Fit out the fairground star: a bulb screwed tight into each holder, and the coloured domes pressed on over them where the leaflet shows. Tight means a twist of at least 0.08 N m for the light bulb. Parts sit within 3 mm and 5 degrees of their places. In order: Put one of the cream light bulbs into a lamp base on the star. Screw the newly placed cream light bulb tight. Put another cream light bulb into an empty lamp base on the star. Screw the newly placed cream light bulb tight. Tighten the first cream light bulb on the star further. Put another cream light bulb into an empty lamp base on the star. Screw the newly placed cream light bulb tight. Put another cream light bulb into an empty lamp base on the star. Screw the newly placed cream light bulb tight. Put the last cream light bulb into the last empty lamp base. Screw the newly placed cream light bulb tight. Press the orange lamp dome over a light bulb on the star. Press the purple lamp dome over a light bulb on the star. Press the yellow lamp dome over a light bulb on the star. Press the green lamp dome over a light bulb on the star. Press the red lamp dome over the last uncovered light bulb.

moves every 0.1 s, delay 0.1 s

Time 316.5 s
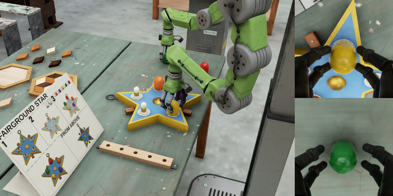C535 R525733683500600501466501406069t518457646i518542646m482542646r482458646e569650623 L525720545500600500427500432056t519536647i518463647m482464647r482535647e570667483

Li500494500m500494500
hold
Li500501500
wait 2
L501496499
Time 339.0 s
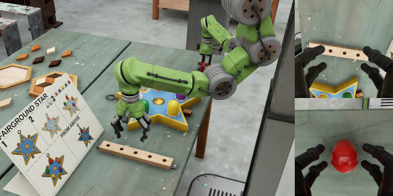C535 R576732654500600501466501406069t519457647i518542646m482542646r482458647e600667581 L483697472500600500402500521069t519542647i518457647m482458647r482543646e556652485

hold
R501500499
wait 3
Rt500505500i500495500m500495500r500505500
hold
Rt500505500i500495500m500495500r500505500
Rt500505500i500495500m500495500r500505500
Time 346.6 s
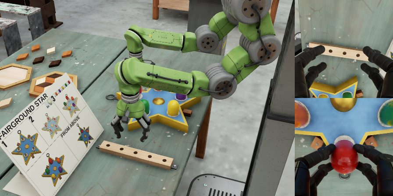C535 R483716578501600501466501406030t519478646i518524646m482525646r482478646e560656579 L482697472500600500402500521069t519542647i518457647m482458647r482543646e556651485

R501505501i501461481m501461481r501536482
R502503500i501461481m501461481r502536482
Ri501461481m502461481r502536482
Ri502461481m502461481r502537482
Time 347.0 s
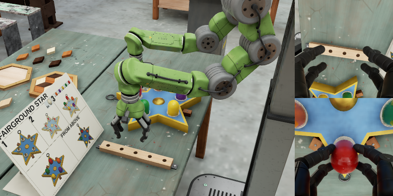C535 R484718578500600501466501406030t519478646i518524646m482525646r482478646e560656579 L482697472500600500402500521069t519542647i518457647m482458647r482543646e556651485

Ri502461481m502461481r502537482
Ri502461481m502461481r502536482
Ri502461480m502461481r502536482
Ri502461480m502461481r502536482
R501500501i502461480m502461480r502536482
Ri502461480m502461480r502536482
R501499501i502461480m502461480r502536482
Ri502461480m502461481r502536482
Ri502461480m502461481r502536482
Ri502461480m502461481r502536482
R502497500i502461480m502461480r502536482 L501497500
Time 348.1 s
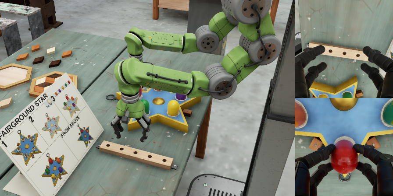C535 R483718579500600501466501406030t519478646i518524646m482525646r482478646e560656580 L482697472500600500402500521069t519542647i518457647m482458647r482543646e556651485

R502499499i502461480m502461480r502536482
R502501499i502461480m502461480r502536482
R501502500i502461480m502461481r502536482
R501503501i502461480m502461481r502536482
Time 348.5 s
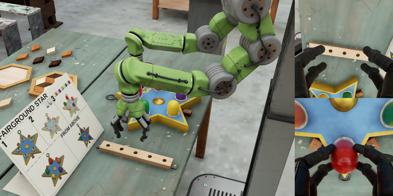C535 R484719578500600501466501406030t519478646i518524646m482525646r482478646e561656579 L482697472500600500402500521069t519542647i518457647m482458647r482543646e556651485

R501503501i502461480m502461480r502536482
R501503501i502461480m502461480r502536482
R501503500i502461480m502461480r502536482
R501503500i502461480m502461481r502536482
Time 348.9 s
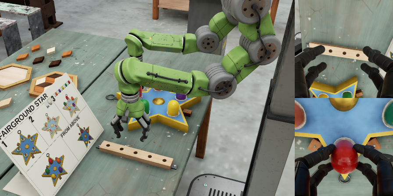C535 R484721578500600501466501406030t519478646i518524646m482525646r482478646e560656579 L482697472500600500402500521069t519542647i518457647m482458647r482543646e556651485

R501503500i502461480m502461481r502536482
R501502500i502461480m502461480r502536482
R502502500i502461480m502461480r502536482
R502502500i502461480m502461480r502536482
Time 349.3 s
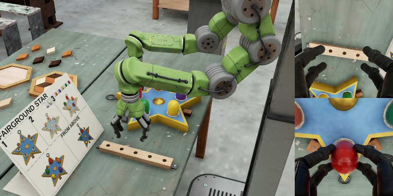C535 R484722578500600501466501406030t519478646i518524646m482525646r482477646e560656579 L482697472500600500402500521069t519542647i518457647m482458647r482543646e556651485

Ri502462481m502461481r502536483
Ri502462481m502461481r502537482
R501502500i502462481m502461481r502537482
Ri502462481m502461481r502537482
Ri502462481m502461481r502537482
Ri502462481m502461481r502537482
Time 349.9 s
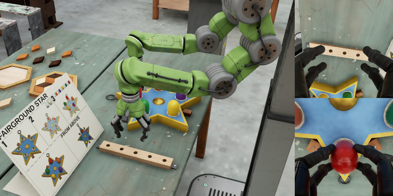C535 R484722578500600501466501406030t519478646i518524645m482525646r482477646e560656579 L483697472500600500402500521069t519542647i518457647m482458647r482543646e556651485

Ri502462481m502461481r502537482
R502499500i502462481m502461481r502537482
R502498501i502462481m502461481r502537482
R501496500i502462480m502461480r502537482
R502495500i502462481m502461481r502536483
R502494500i502462481m502461481r502537482
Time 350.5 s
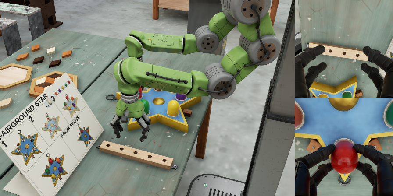C535 R484721578500600501466501406030t519478646i518524646m482525646r482477646e561657579 L482697472500600500402500521069t519542647i518457647m482458647r482543646e556651485

Ri502462481m502461481r502537482
Ri502462481m502461481r502537482
Ri502462481m502461481r502537482
Ri502462481m502461481r502537482
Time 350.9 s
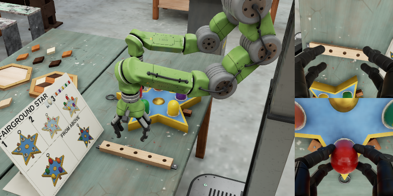C535 R484720578500600501466501406030t519478646i518524646m482525646r482477646e561656579 L483697472500600500402500521069t519542647i518457647m482458647r482543646e556651485

Ri502462481m502461481r502537482
Ri502462481m502461481r502537482
Ri502462481m502461481r502537482
R502501500i502462481m502461481r502537482
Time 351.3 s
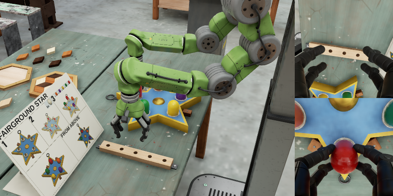C535 R484720578500600501466501406030t519478646i518524646m482525646r482477646e561656579 L482697472500600500402500521069t519542647i518457647m482458647r482543646e556651485

Ri502462481m502461481r502537482
Ri502462481m502461481r502537482
Ri502462481m502461481r502537482
Ri502462481m502461481r502537482
R501500501i502462481m502461481r502537482
Ri502462481m502461481r502537482
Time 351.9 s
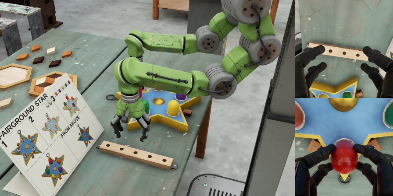C535 R484721578500600501466501406030t519478646i518524646m482525646r482477646e561656579 L482697472500600500402500521069t519542647i518457647m482458647r482543646e556651485

R501501501i502462481m502461481r502537482
R501502500i502462481m502461481r502537482
R501502500i502462481m502461481r502537482
R501502500i502462481m502461481r502537482
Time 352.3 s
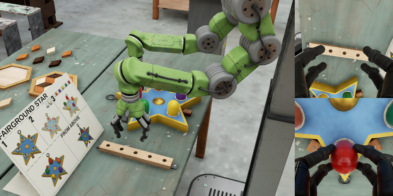C535 R484722578500600501466501406030t519478646i518524646m482525646r482477646e561656579 L482697472500600500402500521069t519542647i518457647m482458647r482543646e556651485

R501503501i502462481m502461481r502537482
R502505501i502462481m502461481r502537482
R502506501i502462481m502461481r502537482
R502507501i502462481m502461481r502537482
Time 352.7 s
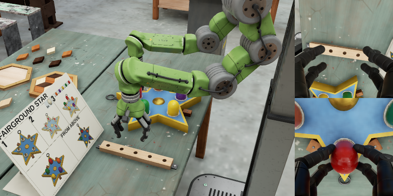C535 R484722578500600501466501406030t519478646i518524645m482525646r482477646e560656580 L483697472500600500402500521069t519542647i518457647m482458647r482543646e556651485

Ri502462481m502461481r503537482
R502508501i502462481m502461481r503537482
Ri502462481m502461481r503537482
Rt499527487i500463482m500462482r500538481
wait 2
R502507501
R501505500
R501503501
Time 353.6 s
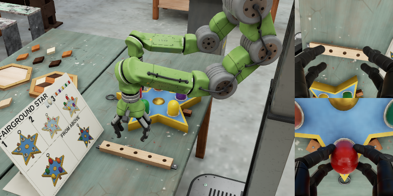C535 R484722578500600501466501406030t520478645i518524645m482525646r482477646e560656580 L483697472500600500402500521069t519542647i518457647m482458647r482543646e556651485

R501501501
R501500501
hold
R501499501
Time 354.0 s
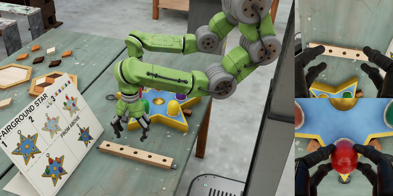C535 R484722578500600501466501406030t520478646i518524645m482525646r482478646e560656580 L482697472500600500402500521069t519542647i518457647m482458647r482543646e556651485

hold
R501498500
hold
hold
Rt499514495i500480493m500479493r500520493
